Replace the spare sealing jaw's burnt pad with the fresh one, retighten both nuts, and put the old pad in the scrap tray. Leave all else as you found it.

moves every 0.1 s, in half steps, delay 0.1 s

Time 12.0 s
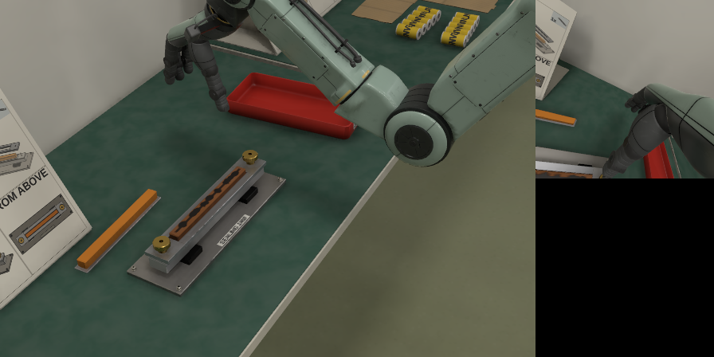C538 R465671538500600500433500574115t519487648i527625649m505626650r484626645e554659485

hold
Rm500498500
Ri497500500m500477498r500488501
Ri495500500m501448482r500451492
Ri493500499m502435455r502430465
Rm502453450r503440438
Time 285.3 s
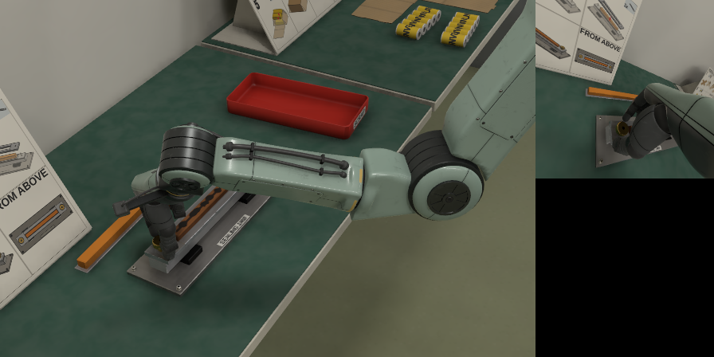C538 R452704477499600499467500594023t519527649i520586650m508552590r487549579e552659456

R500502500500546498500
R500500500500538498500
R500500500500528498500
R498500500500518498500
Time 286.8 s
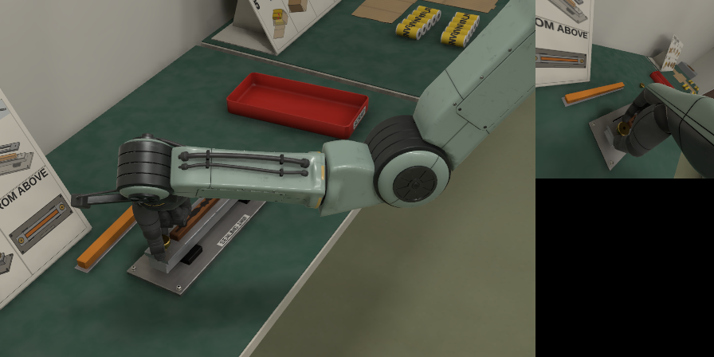C538 R452705477500600500500500600014t520533649i520580650m508552590r487549579e542653454

Rt500502499i500498499
Rt501506498i501495498m500500497r500500498
R500502502500500498500t501512496i502489496m500499496r500500496
R500500502500498498500t501514496i502488497
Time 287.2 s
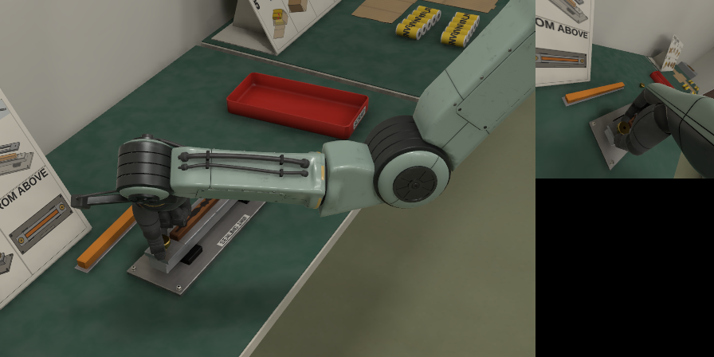C538 R452705477500600500500500600011t520535649i521577649m508552587r487549577e542652454

R500498500500496500500t501515496i502487497m500500496r500500497
R502498500500492500500m500500496r500500497
R502498502500488500500t501511497i501490497m500500496r500500497
R500498502500484500500t500507498i500494498m500500496r500501497
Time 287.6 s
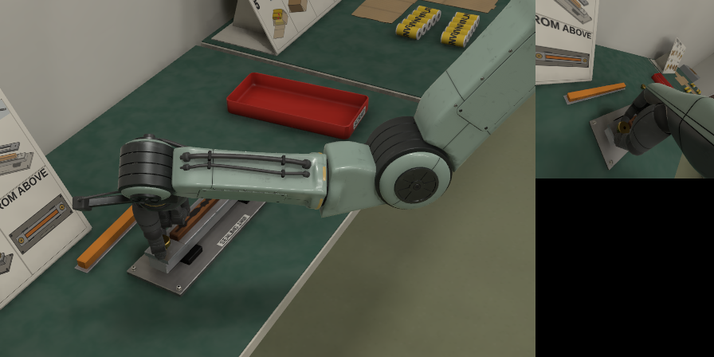C538 R452705477501600500494500600010t520535648i521577650m508552583r487549573e543654454

R500500500500480500500t500509498i501493498m500500496r500501497
R502500500500476502500t500511497i501492498m500500496r500501497
R502498500500474502500m500501497r500501497
R500500500500472500500t500512497i502490498r500501497
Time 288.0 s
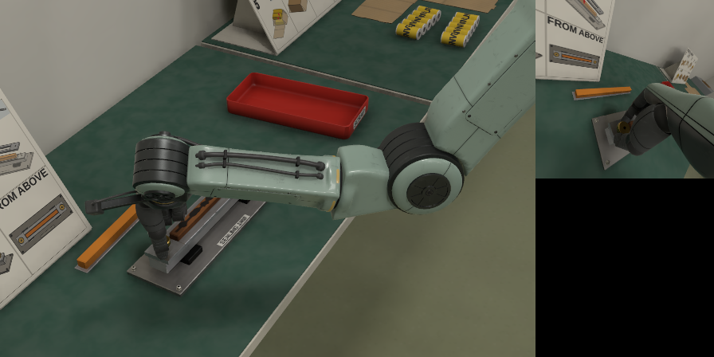C538 R452705477500600500477500597010t521535648i521577650m509552578r487550570e549657455

R500500500500472500500t500513497i502489497m500502498r500501498
R500498500500472500500t500515496i502487496r500501499
R500498502500472502500
R500498502500472502500
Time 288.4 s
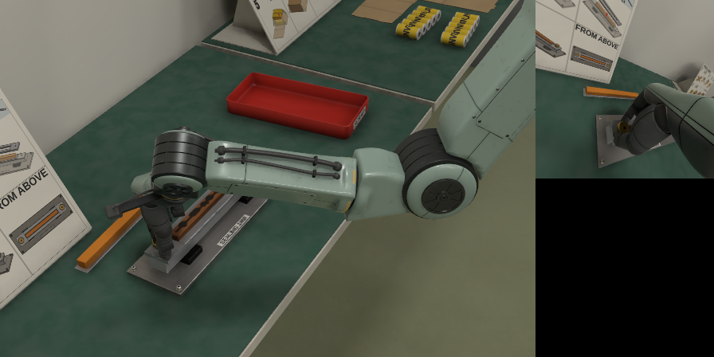C538 R452705477500600500457500590011t521535648i521576649m509554576r487551568e554661457

R502498500500472500500
R502498500500472500500t499515496
R500498502500472500500
R500498502500474502500
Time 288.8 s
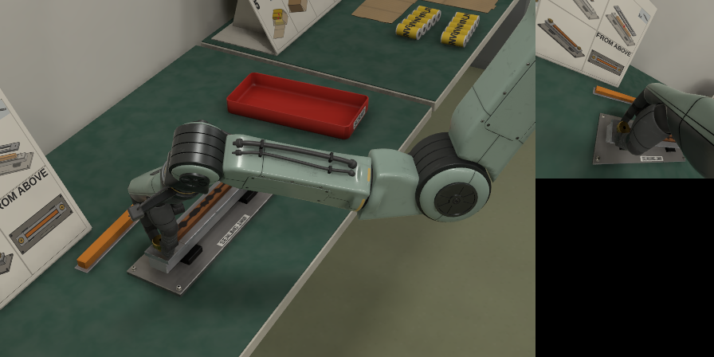C538 R452705477501600501438500578011t521535648i521577649m509554576r487551568e559663458

R502498502498474502500
R500500502498472500500
R500500500500472500500
R500498502500472500500
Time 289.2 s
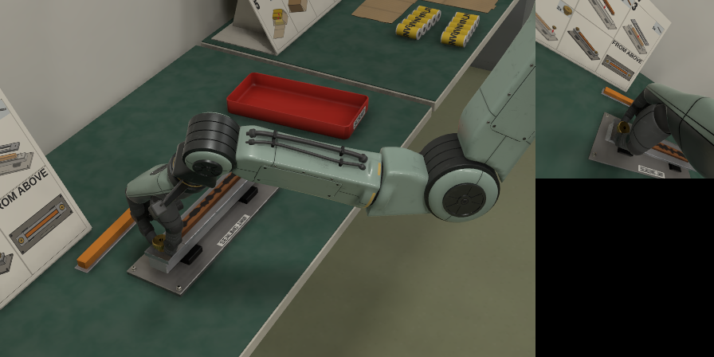C538 R452705477500600500423500564011t520536648i521577649m509554576r487551568e562665460

R500498502500472500500
R502500500500472502500
R502500502498472502500
R500498502498472500500
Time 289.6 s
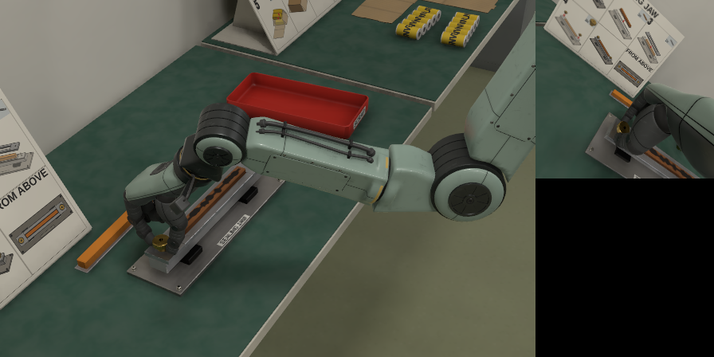C538 R452705477500600500411500546011t520536648i521577649m509554576r487551568e565666462

R500498500500472500500
R500500500500472500500
R500500502500472500500
R500498502498472500500
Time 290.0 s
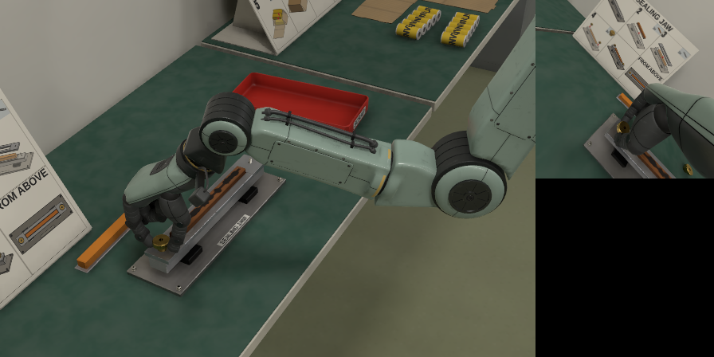C538 R452705477500600501403500525011t520536648i521577649m509554576r487551568e566666464

R500498500498472500500
R500500502500474500500
R500498500500474500500
R500498500498472500500
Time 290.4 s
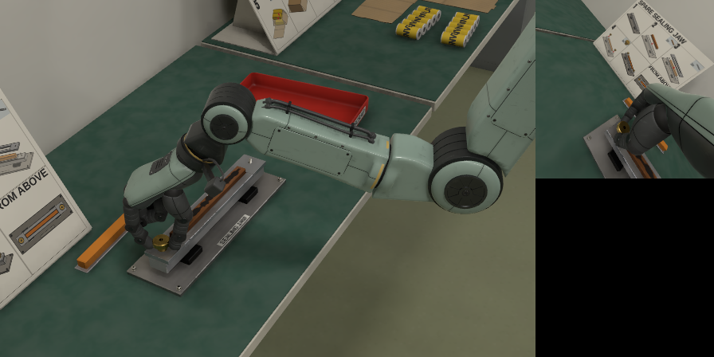C538 R452705477500600501400500505011t520536648i521577649m509554576r487551568e565666466

R498498502498472500500
R500498500500472500500
R500498500500472500500
R498496502498472500500
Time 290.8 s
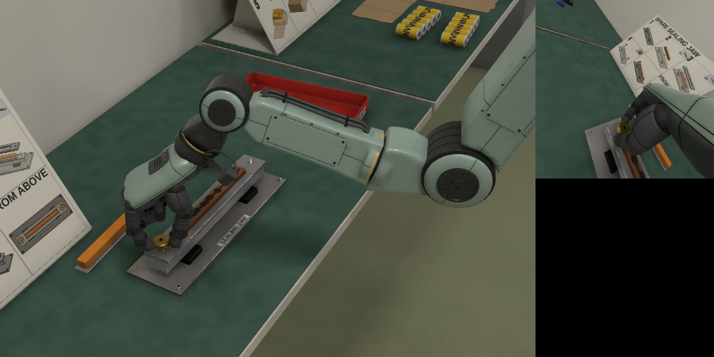C538 R452705477500600501401500483011t520536648i521577649m509554576r487551568e563665469

R500496502498474500500
R500496500500478500500
R500496500500480500500
R500496500500484500500
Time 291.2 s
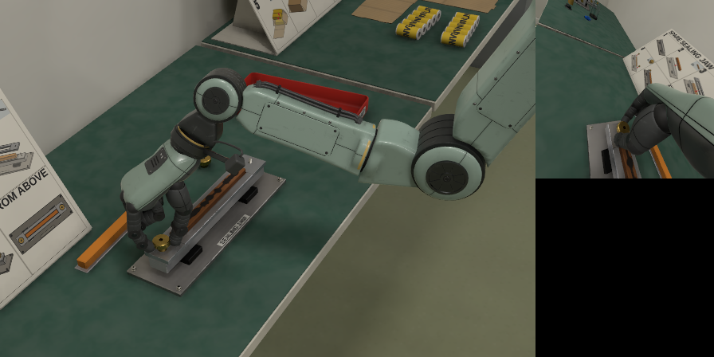C538 R452704477500600500406500465011t520536648i521577649m509554576r487551568e560663471

R500494502500488500500
R500494502498492500500
hold
hold
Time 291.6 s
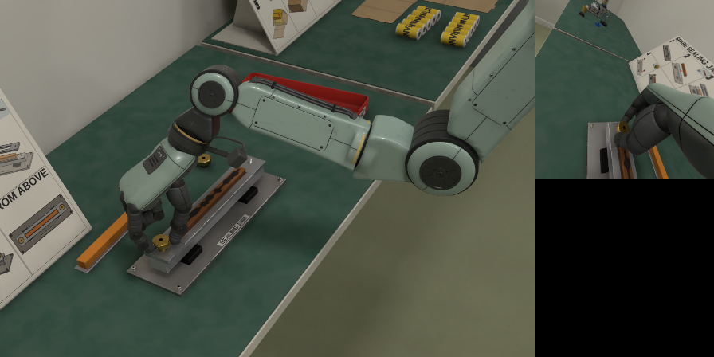C538 R452704477500600500409500459011t520536648i521577649m509554576r487551568e559662472

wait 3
R502500500
hold
hold
R500498500
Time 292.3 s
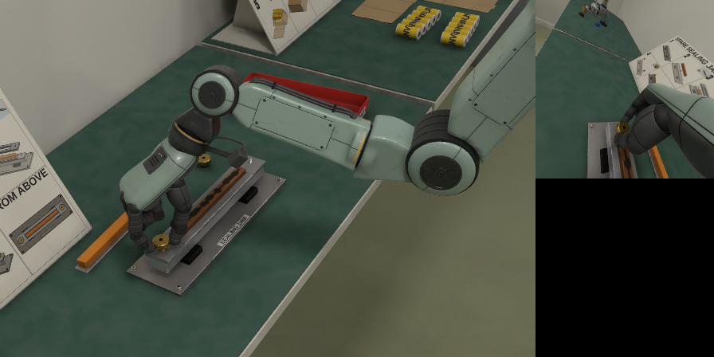C538 R452704477500600500409500460011t520536648i521577649m509554576r487551568e559662472

Rt499510497i502489497
Rt500504499i501497499
Rt500499500i500501500
hold
Rt500499500i500501500
Ri500501500
Rt500497500i499503500
Rt500492500i499506500m500499504r500499503
Rt499493500m500499507r500498507
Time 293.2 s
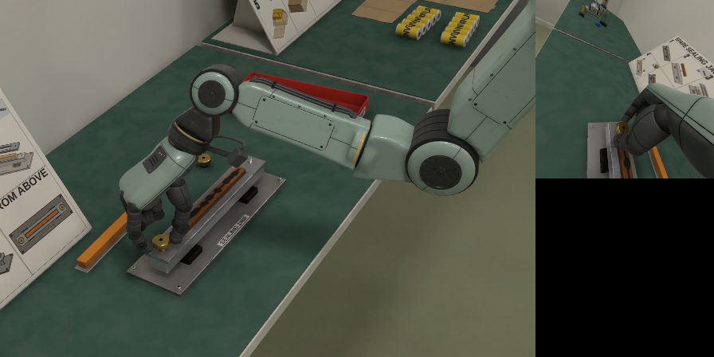C538 R452704477500600500409500460018t520531649i520582650m509554576r487551568e559662472

Rm500500507r500497508
Rm499500507r500498508
R500498500500508500500m499500507
R500498500500518500500m500500503r500500503
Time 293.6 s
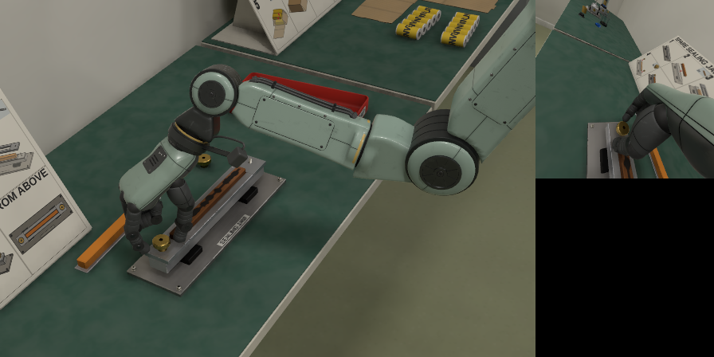C538 R452704477500600500408500462024t519526649i520586650m508553586r487548578e559663472

R500498500500526500500m500500503
R500498500500536500500m500500502r500500501
R500498500502546500500
R502500498502554500500
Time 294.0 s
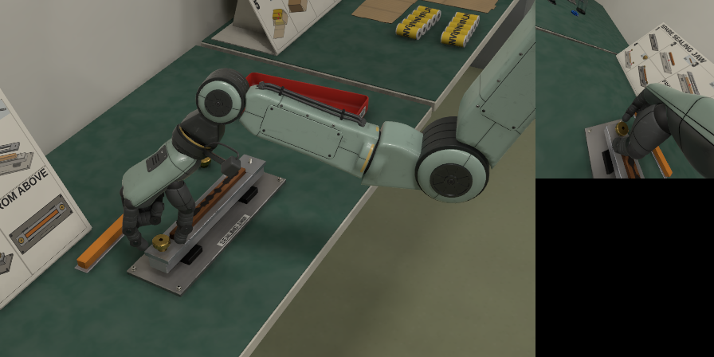C538 R452704477500600500401500488024t519526649i520586650m508552589r487548579e563665468

R500500500502556500500
R500500500502556500500
R500498500500558500500
R500500500500558500500
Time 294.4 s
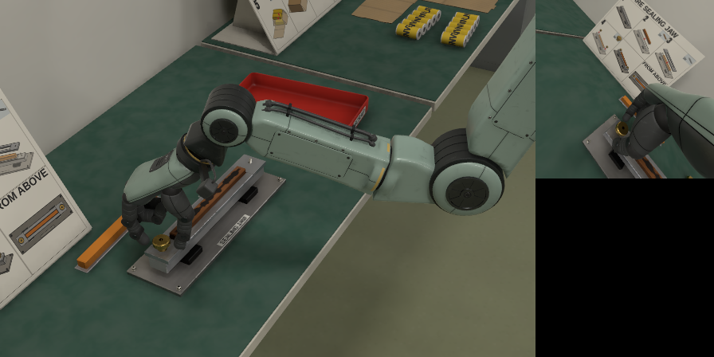C538 R452704477500600499405501532024t519526649i520586650m508552589r487548579e565666464

R498500500502556500500
R500500498502556500500
R500500498502558498500
R500502500502558498500
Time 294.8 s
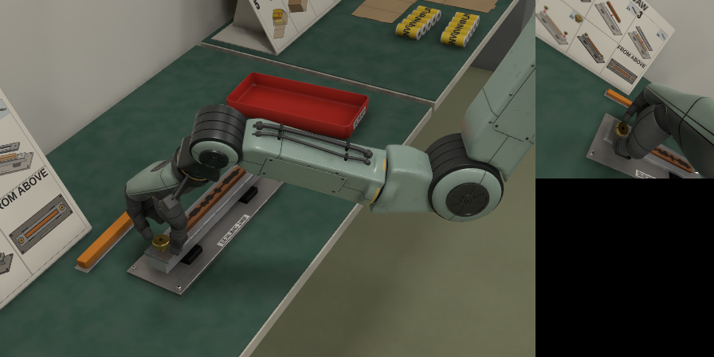C538 R452704477500600499428500569024t519526649i520586650m508552589r487548579e562664460

R498500500502556498500
R500502498500556498500
R500502500500558500500
R500502500500556498500
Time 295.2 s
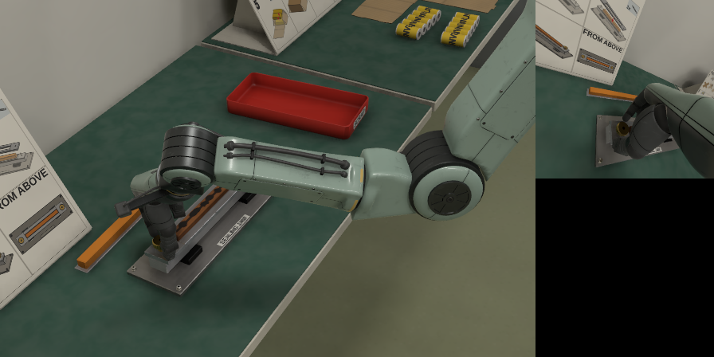C538 R452704477499600500464500593024t519526649i520586650m508552589r487548579e553660456

R500500500500548498500
R498500498500540498500
R500500500500530498500
R500500500500520498500
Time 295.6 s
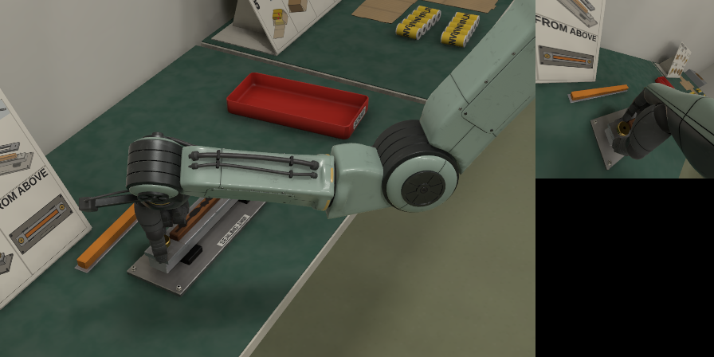C538 R452704477500600500495500600024t519526649i520586650m508552589r487548579e544654454

R502500500500510500500
R500500500500504500500
R500500500
hold
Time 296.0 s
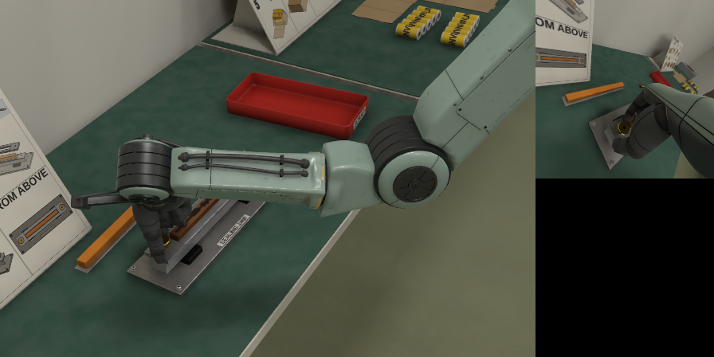C538 R452704477500600500501500600024t519526649i520586650m508552589r487548579e542652454

Rt500502500
Rt500501500
Rt500505499i500496499m500500499r500500499
Rt500501500i499500500m500500501r500500501
Ri500501500
Rt500505500i500496500m500500499r500500499
Rt501511498i502489498m500500496r500500496
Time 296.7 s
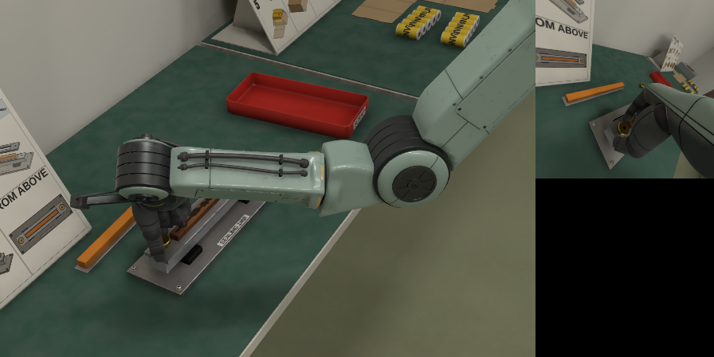C538 R452704477500600500500500600020t520530648i520585650m508552589r487548580e542653454

Rt501514497i502485497
Rt500497501i500502501m500500502r500500502
Rt500499500i499503501r500500503
Rt500505499i500497500m500501500r500501500
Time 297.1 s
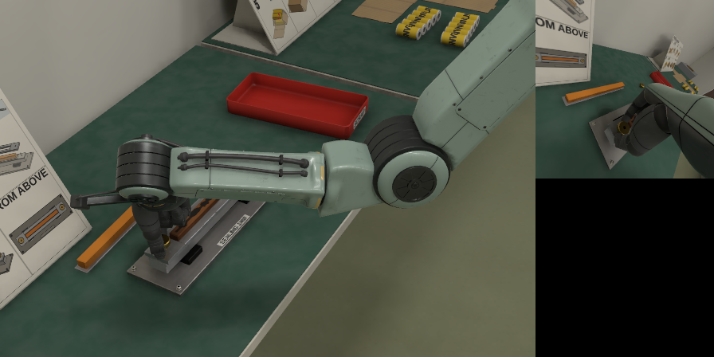C538 R452704477500600500500500600014t520533648i521581650m508552588r487548579e542653454

Rt501513497i502487497m500500496r500500496
Rt501513497i502487497
Rt501513497i502489497m500500496r500500497
Rt501513497i501489497m500500496r500500497
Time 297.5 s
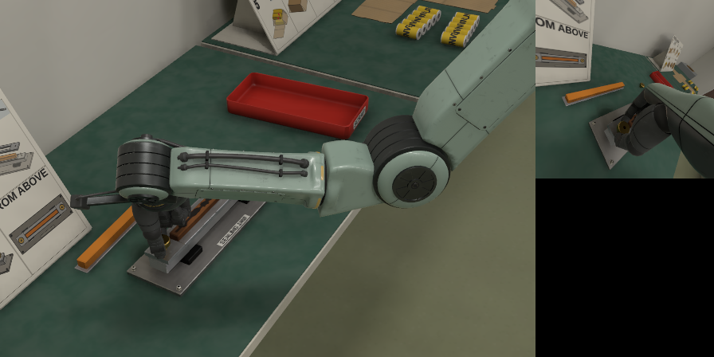C538 R452705477500600500500500600010t520536648i521577649m508552584r487548575e542653454

Rm500500496r500500497
Rm500500496r500501497
Rm500500496r500501497
Rr500501497
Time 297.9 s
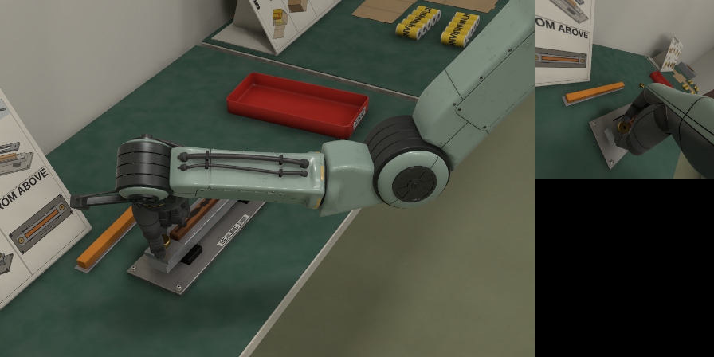C538 R452704477500600500500500600010t520536648i521577649m508553579r487549571e542653454

R500500502500496500500m500501497r500501497
R500500504500492500500
R502500504500488500500r500501498
R502500502500484500500
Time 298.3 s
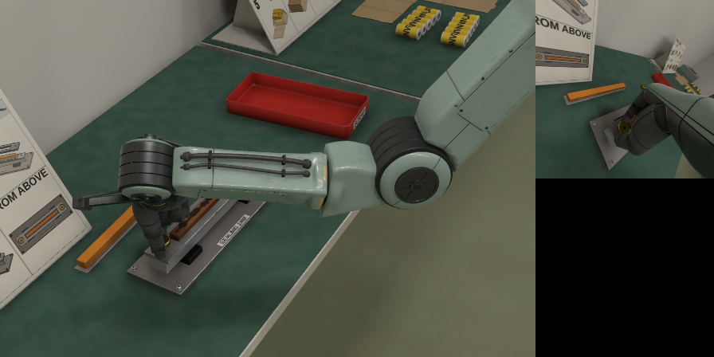C538 R452704477500600500495500600010t520536648i521577649m508553576r487550568e544654454

R500500502500480500500
R500500502500476500500
R500500502500474500500
R500500502500472500500
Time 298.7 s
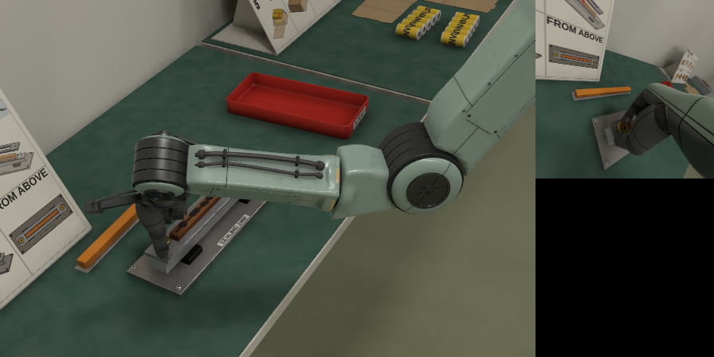C538 R452704477501600500478500597010t520536648i521577649m508553576r487551567e548657455

R500500502500472502500
R500500502500472502500
R500500502500472500500
R500500502500472500500
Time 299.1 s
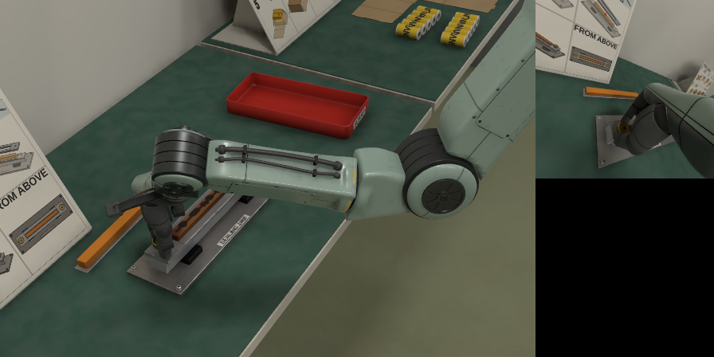C538 R452704477501600500457501590010t520536648i521577649m508553576r487551567e554660457

R500500502500472502500
R500500502500470502500
R500498502500470500500
R500500502500472500500
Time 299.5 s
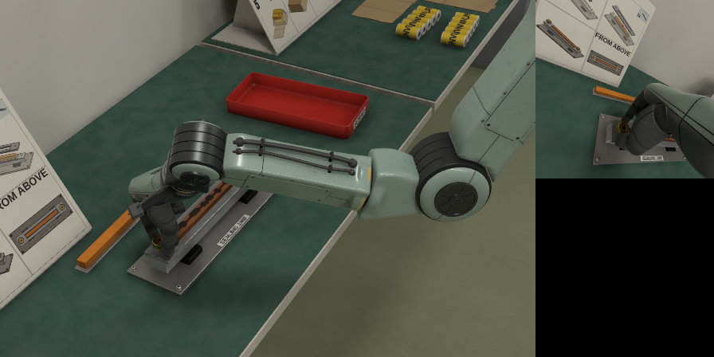C538 R452704477500600500439500579010t521536648i521577649m508553576r487551567e559663458

R500500502500472500500
R500500502500472502500
R500500502500472502500
R500500502500472500500
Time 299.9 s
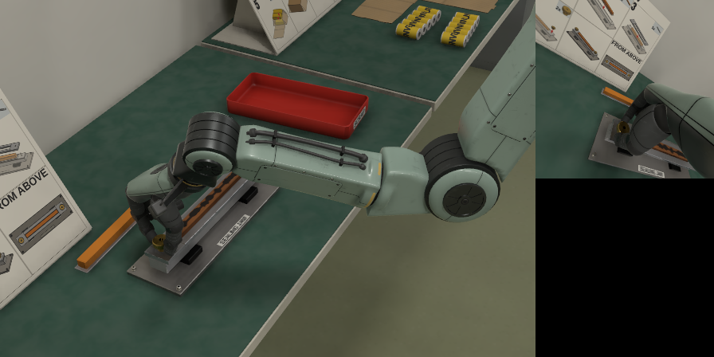C538 R452704477500600500423500564010t521536648i521577649m508553576r487551567e562665460

R500500502500472500500
R500500502500472500500
R500500502500472500500
R500500502500470502500
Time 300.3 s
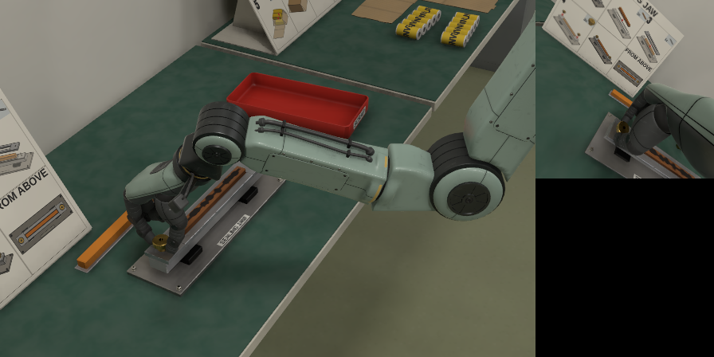C538 R452704477501600500412500547010t521536648i521577649m508553576r487551567e565666462

R500500502500470502500t499514496m500501500r500501500
R500500502500472500500
R500500502500472500500
R498500502498472500500
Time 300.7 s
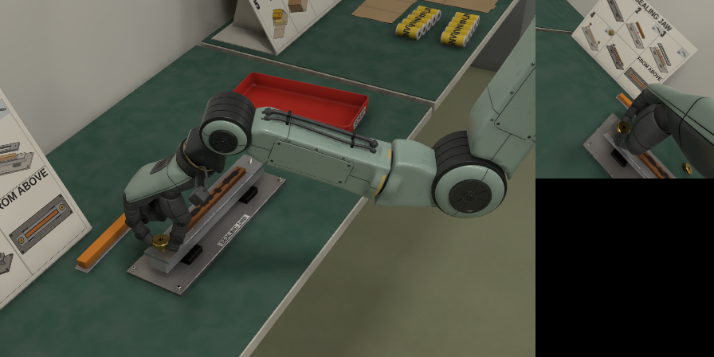C538 R452704477500600501403500526011t521536648i521577649m508554576r487552567e566666464

R498500502498472500500
R500498502500472500500
R500498502500472500500
R498500502500472500500
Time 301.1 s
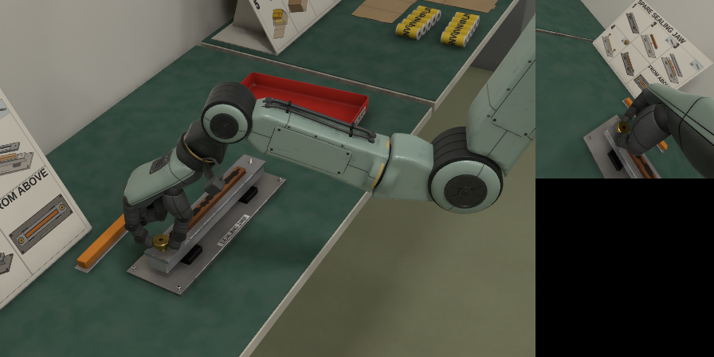C538 R452704477500600500400500505010t520536648i521577649m508554576r487552567e565666466

R500498502500470502500
R500498502500470502500
R500498502498472500500
R500498502498472500500
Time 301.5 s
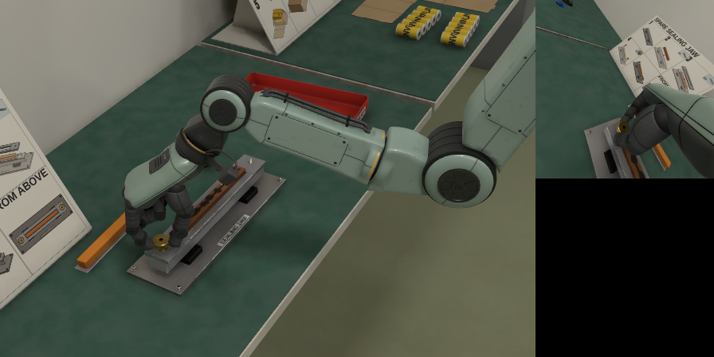C538 R452704477500600500401500483010t520537648i521577649m508554576r487552567e563665469

R500496502500474500500
R500496502500476500500
R498496500500480500500
R498496500500484500500
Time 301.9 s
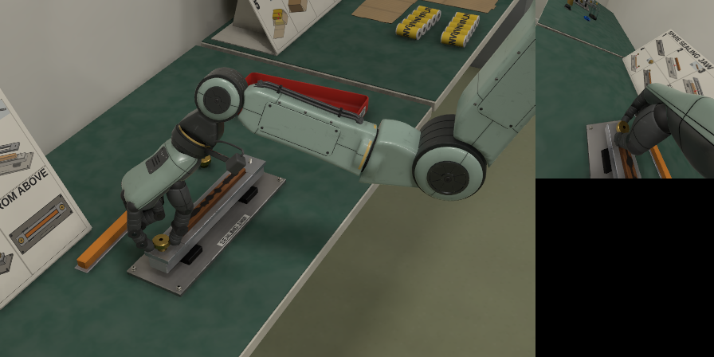C538 R452704477500600500406500466010t520537648i521577649m508554576r487552567e561663471

R500496502500488500500
R498496502500492500500
R498496502500496500500
hold
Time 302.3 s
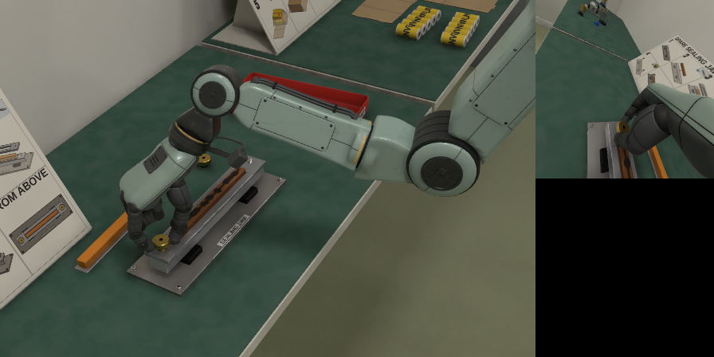C538 R452704478500600500408500460010t521537648i521578649m508554576r487552567e559663472

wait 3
R500500500
hold
hold
Rt498513496i502488497
R500500500
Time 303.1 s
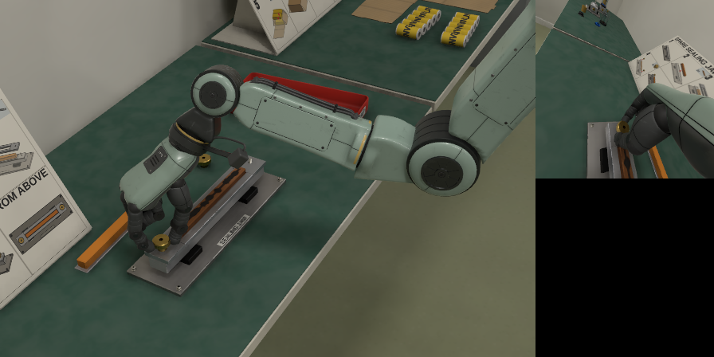C538 R452704477500600500408500460010t520537648i521578649m508554576r487552567e559663472

hold
hold
hold
Rt500511497i502490497
Rt500504499i501496499
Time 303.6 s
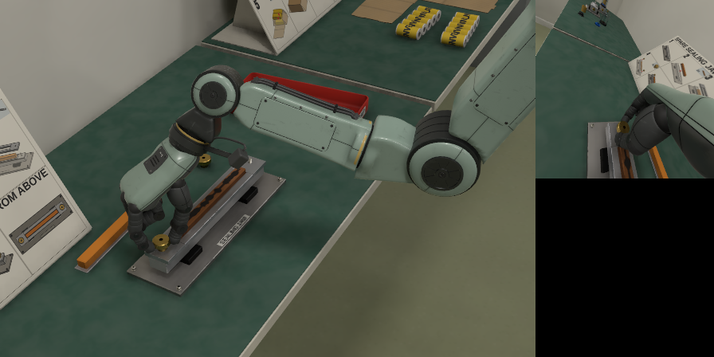C538 R452704477500600500408500460010t519537648i521578649m508554576r487552567e559663472

Rt500499500i499500500
Ri500501500
Ri500501500
Rt500499500i500501500
Rt500498500i500502500
Rt500493500i499506500m500499503r500499502
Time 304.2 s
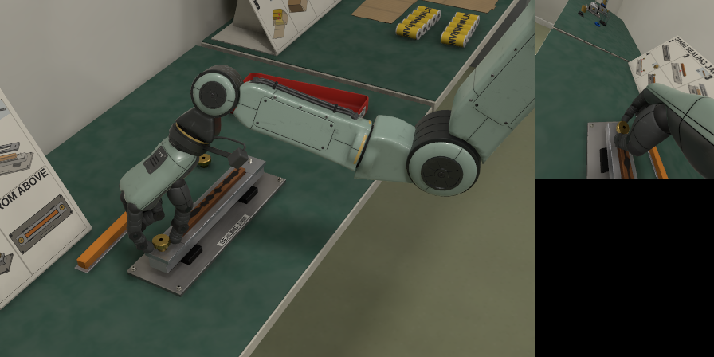C538 R452704478500600500408500460014t519534648i521580650m508554576r487552567e559663472

Rt500493500m500498507r500499506
Rm500498509r500499506
Rm500499509r500499507
R500498500500506500500r500499506
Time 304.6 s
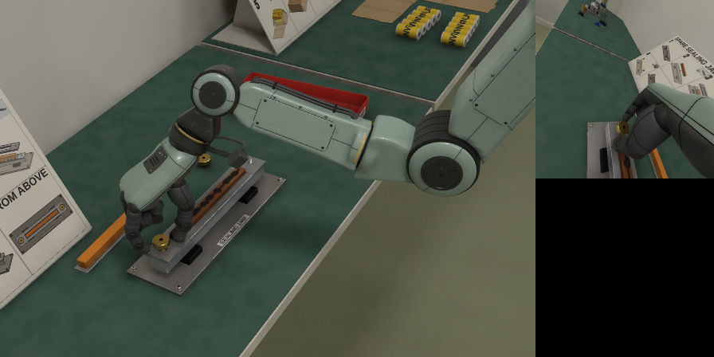C538 R452704478500600500408500460022t519528648i520586650m508552585r487550574e559663472

R498496500500514500500r500498505
R498496500500524500500t500499501m499501502r500499503
R500498500500534500500
R502500500500544500500r500500501
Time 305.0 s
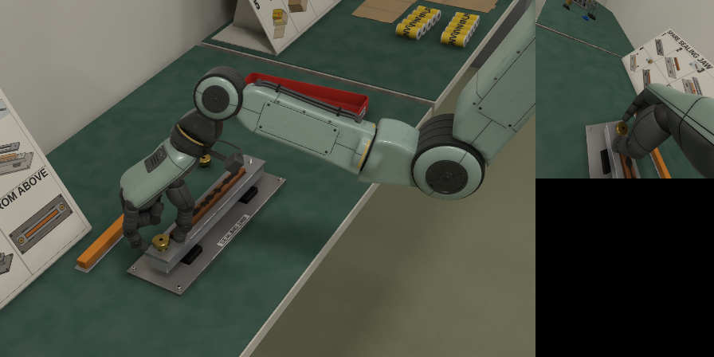C538 R452704478500600500403500477024t519526649i520586650m508553589r487548579e562664470

R502500500500552500500m500500501
R500498500500556500500
R500498500502558500500
R500500500502558500500
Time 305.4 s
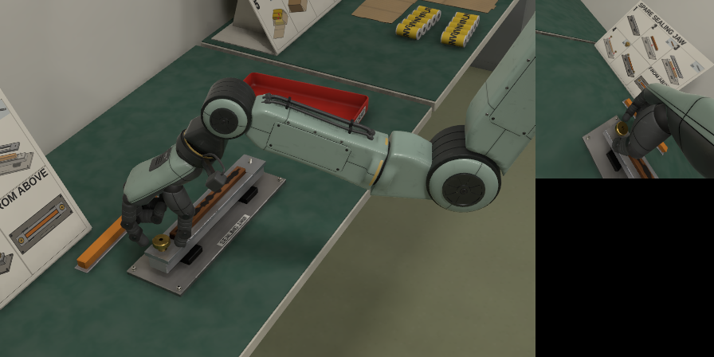C538 R452704478500600500402500519024t519526649i520586650m508552589r487548580e565666465

R500500498502556500500
R500500498502556500500
R498500500500558500500
R498500500500558498500
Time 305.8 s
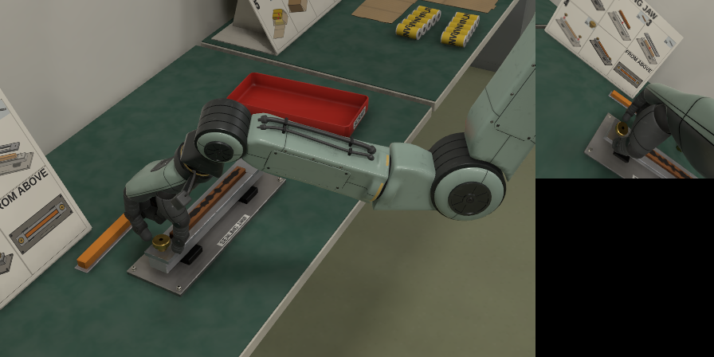C538 R452704477499600499419500559024t519526649i520586650m508552589r487548580e563665461

R500500500502556498500
R500500500502556498500
R500502500500558498500
R498500500500558500500
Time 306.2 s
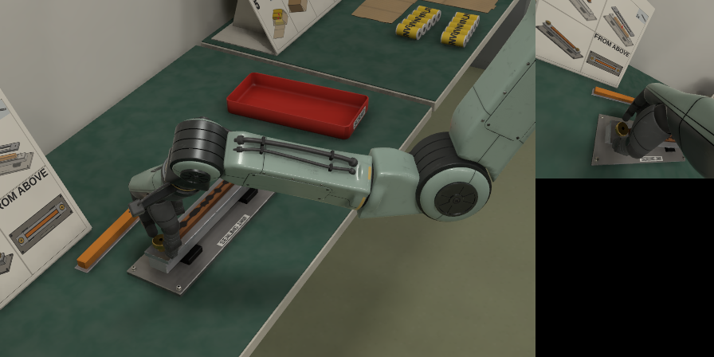C538 R452704478500600499453500588024t519526649i520586650m508552589r487548580e555661457

R500500498502556498500
R500502498500550498500
R500502498500542498500
R500500500500532498500
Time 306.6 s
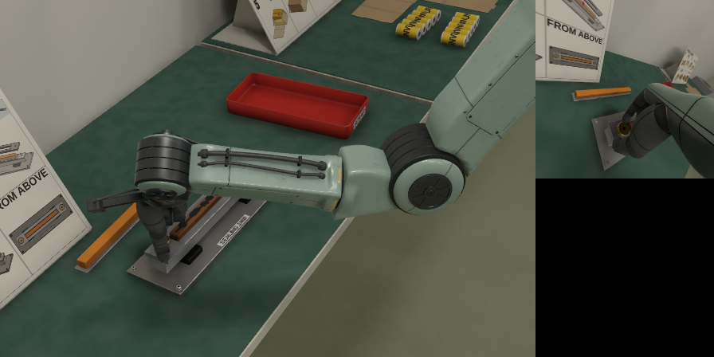C538 R452704477500600500489500599024t519526649i520586650m508552589r487548580e545655455

R500500500500522498500
R500500500500512500500
R500498500500504500500
hold
